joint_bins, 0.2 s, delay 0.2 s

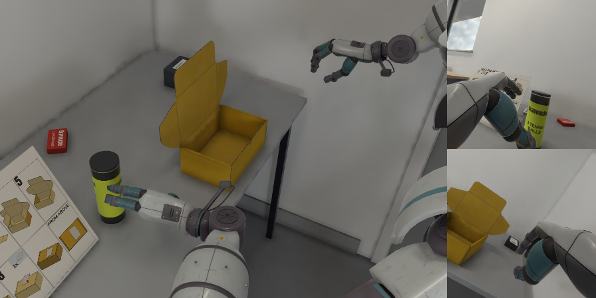R joints 53 118 -68 128 -55 -24 152, 514 -570 1025, 51 1 -86, 86 2 51, 31, tips 21 32 153, 30 84 155, 6 84 154. L joints 74 46 -83 120 -32 -82 140, 740 116 958, 83 -30 -47, -54 -66 -53, 106, tips 21 5 153, 30 -121 154, 6 -121 154. Torso joints 473. Base. Camera 204 752 1810, 33 -69 -65, -88 -47 4

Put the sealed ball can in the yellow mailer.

128 128 128 128 128 128 128 67 128 128 128 128 128 128 128 128 128 121 126 136 123 129 131 149 228 128 128 128 128 128 128 128 128 128 128 128 128 128
